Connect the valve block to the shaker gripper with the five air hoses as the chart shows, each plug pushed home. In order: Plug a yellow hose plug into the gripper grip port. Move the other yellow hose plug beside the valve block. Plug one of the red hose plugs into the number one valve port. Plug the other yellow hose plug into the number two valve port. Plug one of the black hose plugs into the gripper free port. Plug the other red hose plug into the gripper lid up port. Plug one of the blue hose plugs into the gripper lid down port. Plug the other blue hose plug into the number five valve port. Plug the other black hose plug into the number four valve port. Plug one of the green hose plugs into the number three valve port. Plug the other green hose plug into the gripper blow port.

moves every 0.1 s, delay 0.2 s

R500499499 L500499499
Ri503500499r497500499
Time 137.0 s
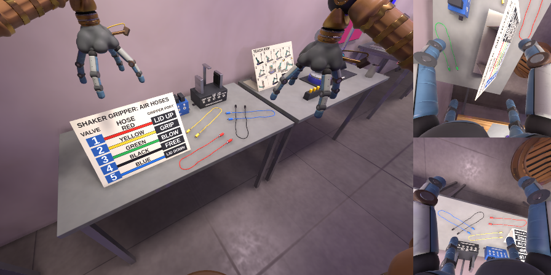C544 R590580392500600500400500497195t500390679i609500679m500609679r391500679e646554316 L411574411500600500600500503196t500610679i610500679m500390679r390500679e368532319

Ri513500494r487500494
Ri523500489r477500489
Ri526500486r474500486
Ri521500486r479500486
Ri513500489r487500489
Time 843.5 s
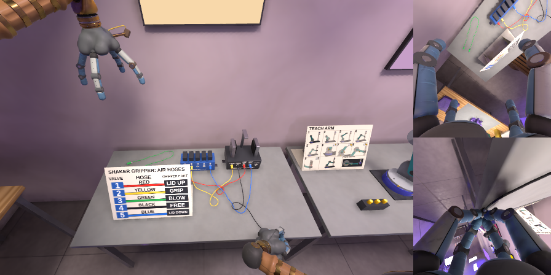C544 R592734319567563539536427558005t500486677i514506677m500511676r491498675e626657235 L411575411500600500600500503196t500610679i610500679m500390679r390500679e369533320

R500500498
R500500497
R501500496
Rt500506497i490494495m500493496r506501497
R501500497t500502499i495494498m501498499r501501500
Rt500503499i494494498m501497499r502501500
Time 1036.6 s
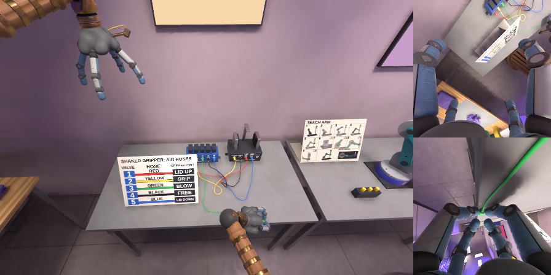C544 R576738341571567522542435563023t500478678i521501678m500520678r479500678e567677230 L412575411500600500600500503196t500610679i610500679m500390679r390500679e369532320

R501500499500501500500
R500500499501501500500
R500500498502502499500
R501500497502503499500
R501500497502503500500
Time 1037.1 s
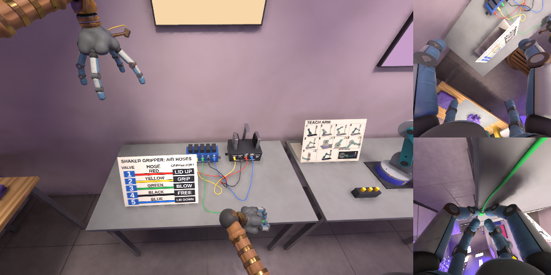C544 R576738341572566522542434562024t500478678i522501678m500521678r480500679e567677230 L412575411500600500600500503196t500610679i610500679m500390679r390500679e369532320

R501500497503503500500
R501500497503503499500
R501501498503503499500
R501501498503503499500
R501501498502503499500
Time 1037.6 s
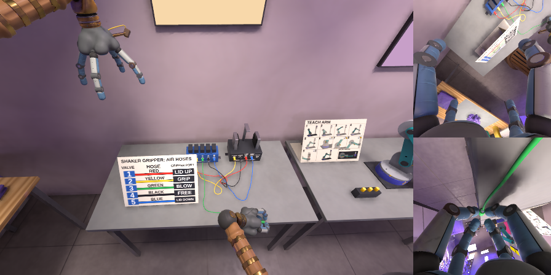C544 R576738340574564521545430556024t500477678i522501678m500521678r480500679e567677231 L412575411500600500600500503196t500610679i610500679m500390679r390500679e369532320

R501501499502503499500
R501500499502502500500
R501500499501501500500
Rm500500501
hold
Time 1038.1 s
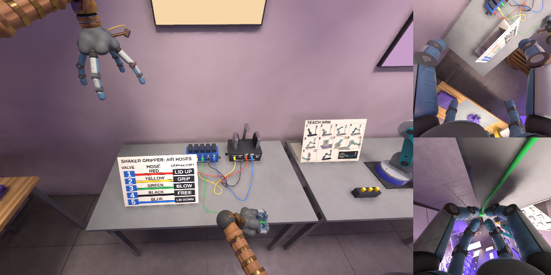C544 R576738339576562520547428551024t500477678i522501678m500521678r480500679e566678232 L412575411500600500600500503196t500610679i610500679m500390679r390500679e369532320

hold
hold
R501499500500498500500
R502499500500497500500
R502500500501497500500
R501500501500497500500
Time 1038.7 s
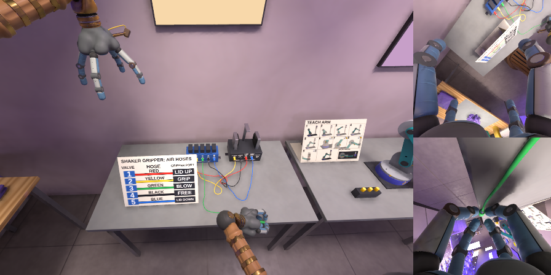C544 R576738340575562521545428552024t500477679i522501678m500521679r480500679e566677231 L412575411500600500600500503196t500610679i610500679m500390679r390500679e369532320

R500499500500498500500
hold
hold
R501500500
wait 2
Rt500499500i501500500m500501500r499500500
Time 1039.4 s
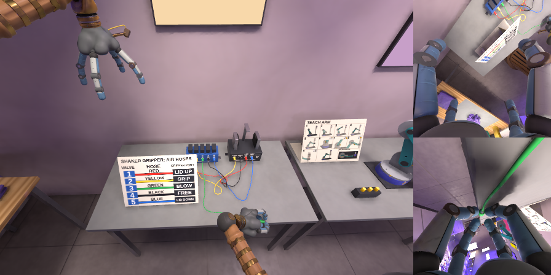C544 R576738340575562524544427553024t500477679i522500678m500521679r480500679e567677230 L412575411500600500600500503196t500610679i610500679m500390679r390500679e369532320

Rt500498500i502500500m500502500r498500500
Rt500497500i503500500m500503500r497500500
hold
Ri501500500
Rt500501500m500502500r497500500
R502500499t500501500i501500500
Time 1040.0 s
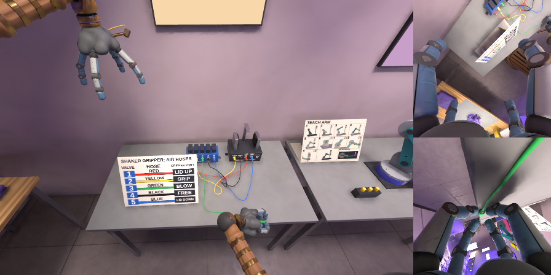C544 R576738340575562524544427553029t500474679i524500678m500523679r477500679e567677230 L412575411500600500600500503196t500610679i610500679m500390679r390500679e369532320

R503500499500501500500
R503500499500502499500m500501500
R502500499500503499500t500499500
R502500499500503499500
R503500498500502499500
R502500498500501499500
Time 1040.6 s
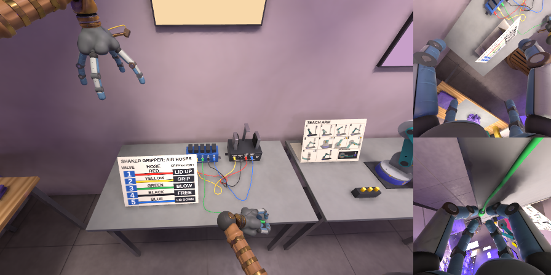C544 R577738340576561521544427552031t500475679i525500678m500525679r475500679e566677231 L412575411500600500600500503196t500610679i610500679m500390679r390500679e369532320

hold
Ri500499501
R501499500
hold
hold
R501500499500501500500i501500500
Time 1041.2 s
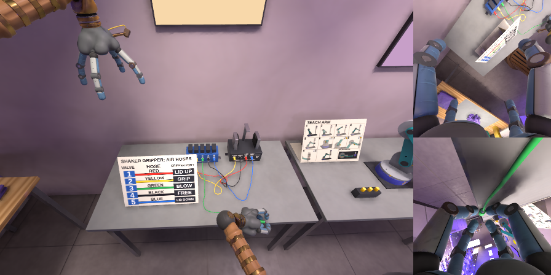C544 R577738340577560520544426551032t500474679i525500679m500525679r475500679e566678232 L412575411500600500600500503196t500610679i610500679m500390679r390500679e369532320

R501500499500503500500
R501500499500504500500
R500500498500504500500
R500500498500504500500
hold
R501500499500501501500
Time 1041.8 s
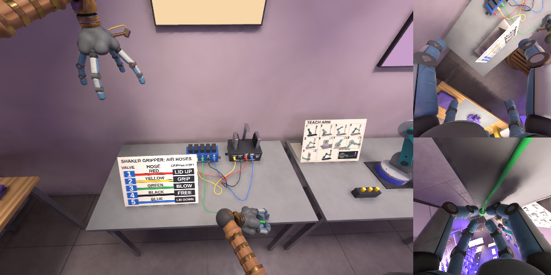C544 R577738339579560515547426548032t500474679i526500679m500525679r475500679e564678235 L412575411500600500600500503196t500610679i610500679m500390679r390500679e369532320

hold
Ri500499500
Rt500503500i497499500m500497500r503500500
R501500499t500508500i495499500m500496500r505500500
Rt500505500m500495500
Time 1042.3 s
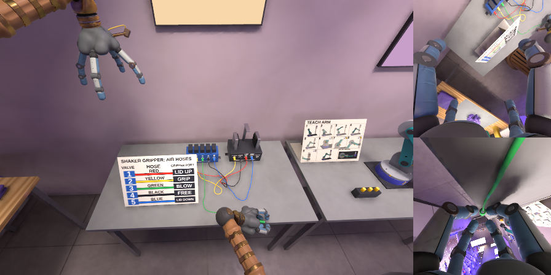C544 R577738339578560514548426548031t500474679i525501679m500525679r475500679e564678235 L412575411500600500600500503196t500610679i610500679m500390679r390500679e369532320

Rt500505500i495500500m500495500r505500500
Rt500499500i500499500m500495500r505500500
Rt500501500i498499499m500499500r501500500
R501500499t500504497i493499496m500496497r504500497
Rt500508496i489499494m500493495r508500495
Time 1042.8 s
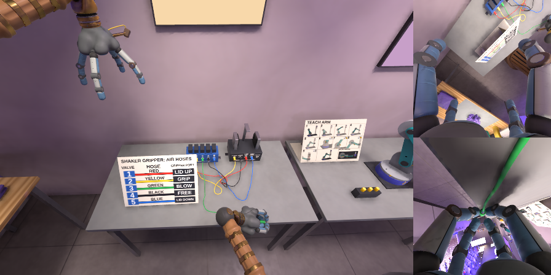C544 R577738339578560514548426548020t500479679i522501680m500519679r482500679e564678235 L412575411500600500600500503196t500610679i610500679m500390679r390500679e369532320

Rt500508496i489499494m500492495r508500495
Ri491497495
Ri492494497m500498499
hold
hold
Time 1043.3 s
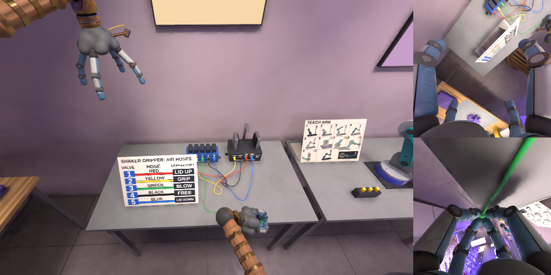C544 R577738339578560514548426548010t500482678i519504677m500512674r489499674e564678235 L412575411500600500600500503196t500610679i610500679m500390679r390500679e369532320

hold
Rt500507496i489493494m500496498r504501498
Rt500512493i483493490m500490494r510501494
Ri483492490m499490494r510501494
Rt500512493m499491494
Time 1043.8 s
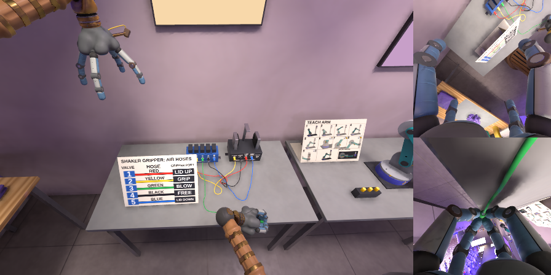C544 R577738339578560514548426548009t500482678i518504678m501511674r490499674e564678235 L412575411500600500600500503196t500610679i610500679m500390679r390500679e369532320

Ri483491491r509502495
hold
hold
R500495498500499500500
R500491497500498501500
